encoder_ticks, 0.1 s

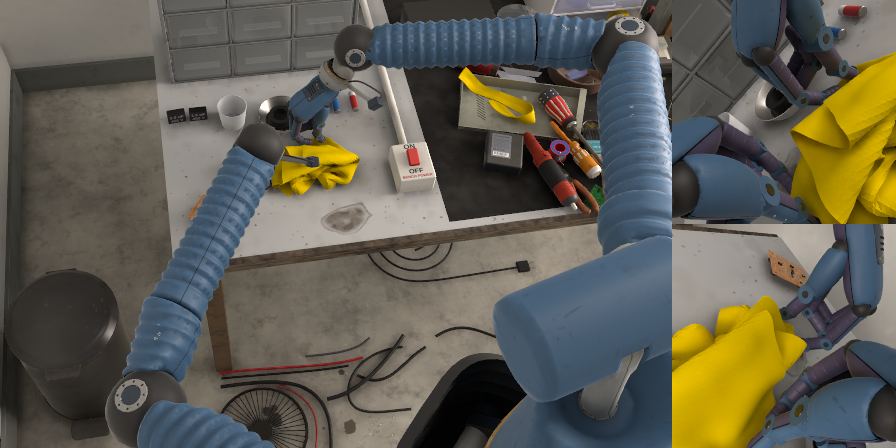R joints 92 68 -94 100 104 -52 -34, 722 -421 15, -3 -5 -100, 53 85 -6, 4, tips 16 26 145, 16 53 139, 6 37 78, -9 32 67. L joints 83 4 -82 82 54 -62 33, 752 -291 14, 0 1 -100, -67 74 0, 15, tips 16 -19 145, 15 -63 143, 6 -36 80, -9 -31 70. Torso joints 234. Camera 142 472 1370, 27 -47 -84, -82 -57 5
3096,2827,983,3187,3227,1462,1666,4,16,26,145,16,53,139,6,37,78,-9,32,67,2988,2098,1113,2986,2662,1343,2418,15,16,-19,145,15,-63,143,6,-36,80,-9,-31,70,234

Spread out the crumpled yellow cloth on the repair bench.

3095,2826,983,3187,3227,1463,1665,10,14,20,144,15,62,142,6,34,80,-9,32,71,2988,2099,1113,2985,2661,1343,2418,13,14,-21,144,14,-63,142,6,-35,80,-9,-31,71,234
